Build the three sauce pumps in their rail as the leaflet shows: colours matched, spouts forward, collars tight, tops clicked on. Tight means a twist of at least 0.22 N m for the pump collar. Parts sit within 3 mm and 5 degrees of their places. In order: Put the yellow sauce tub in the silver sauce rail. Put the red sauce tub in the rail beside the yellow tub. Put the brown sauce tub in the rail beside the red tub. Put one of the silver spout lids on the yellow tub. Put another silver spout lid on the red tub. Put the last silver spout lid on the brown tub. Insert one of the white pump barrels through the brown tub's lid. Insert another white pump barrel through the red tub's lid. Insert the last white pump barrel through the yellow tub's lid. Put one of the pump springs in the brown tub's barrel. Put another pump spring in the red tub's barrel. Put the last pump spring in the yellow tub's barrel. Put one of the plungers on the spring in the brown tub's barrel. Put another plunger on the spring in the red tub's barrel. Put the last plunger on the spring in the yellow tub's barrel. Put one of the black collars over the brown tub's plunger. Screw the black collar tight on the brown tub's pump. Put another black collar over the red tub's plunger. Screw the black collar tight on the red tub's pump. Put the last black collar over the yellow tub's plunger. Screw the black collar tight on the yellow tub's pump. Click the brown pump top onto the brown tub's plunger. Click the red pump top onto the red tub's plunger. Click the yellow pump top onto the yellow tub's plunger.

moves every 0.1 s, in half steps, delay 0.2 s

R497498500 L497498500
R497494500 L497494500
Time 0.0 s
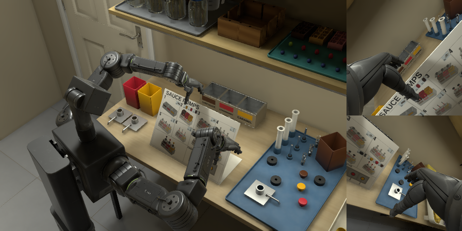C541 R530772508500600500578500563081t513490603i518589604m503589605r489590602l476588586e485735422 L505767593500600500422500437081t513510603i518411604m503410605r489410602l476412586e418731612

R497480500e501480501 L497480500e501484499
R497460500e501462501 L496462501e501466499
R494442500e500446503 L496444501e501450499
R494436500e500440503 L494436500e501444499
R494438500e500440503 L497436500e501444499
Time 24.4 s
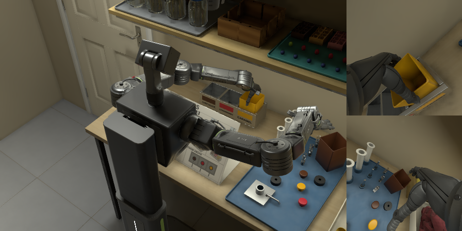C541 R623779536500600500580500559081t512469588i517610590m503610591r489611587l474605570e563723460 L579807634496600504436501423081t514515601i518406601m504409605r490410602l477413586e490753623

Lt503509494i500489493m500488492r500488492l499488490
Lt498513491i500486490m500484489r500485490l498485487
Lt497511491i500488492r500484489
Lt499506494i500493495m500491493
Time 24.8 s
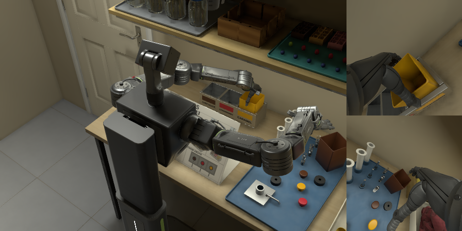C541 R623779536500600500580500559081t512469588i517610590m503610591r489611587l474605570e563723460 L579807634496600504436501423081t515522597i518400597m504402600r490402597l477406582e490753623

Lt501503497l499496495
hold
Lt500501499
hold
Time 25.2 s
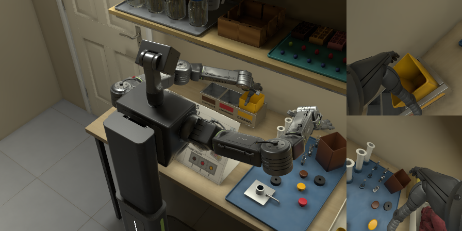C541 R623779536500600500580500559081t512469588i517610590m503610591r489611587l474605570e563723460 L579807634497600504436501423081t513531590i518390590m504390591r490390588l475396572e490753623

hold
L495480499
L494460501
L485440506
L474432515
L449442532e460462551
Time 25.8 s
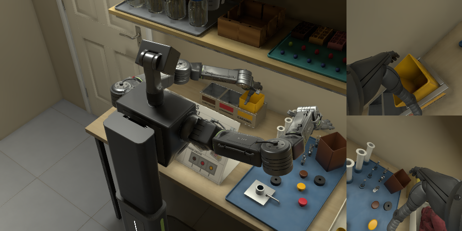C541 R623779536500600500580500559081t512469588i517610590m503610591r489611587l474605570e563723460 L579804634497600504436501423081t513531589i518390590m504389591r490389588l474396571e489752624

Re504504502 L428460547497500499500e439454566
L411478557497498499500e423446571
L404488561e415454568
L399494561497498499500e410470564
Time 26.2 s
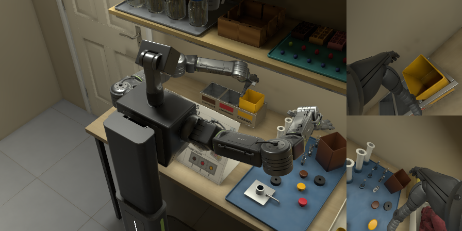C541 R623779536500600500580500559081t512469588i517610590m503610591r489611587l474605570e563723460 L573795638497600505436502423081t513531589i518390590m504389591r490389588l474396571e483746631

L398496560496498500500e407482559
L398496560
L401494560
L402496562497500499500
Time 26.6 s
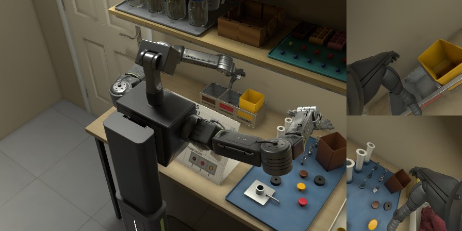C541 R623779536500600500580500559081t512469588i517610590m503610591r489611587l474605570e563723460 L557793648498600503437502423081t513531589i518390590m504389591r490389588l474396571e468739643

L400496563497498499500
L398498564497498499500e401496528
L397498562497498499500
L399498561
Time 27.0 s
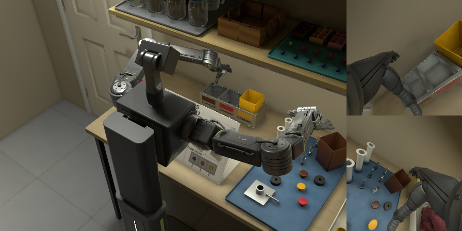C541 R623779536500600500580500559081t512469588i517610590m503610591r489611587l474605570e563723460 L541792659499600502437501422081t513531589i518390590m504389591r490389588l474396571e451739650

L399498561497500499500
L401496560497500499500
L402496558497498499500
L398496551
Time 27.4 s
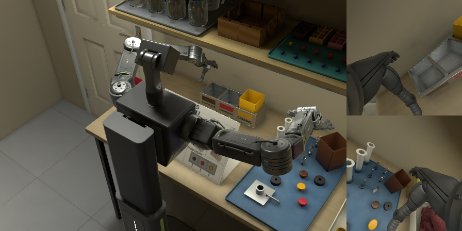C541 R623779536500600500580500559081t512469588i517610590m503610591r489611587l474605570e563723460 L524792669500600501437501422081t513531589i518390590m504389591r490389588l474396571e434739654

L394498541
L389498532
L387498525
L384498519
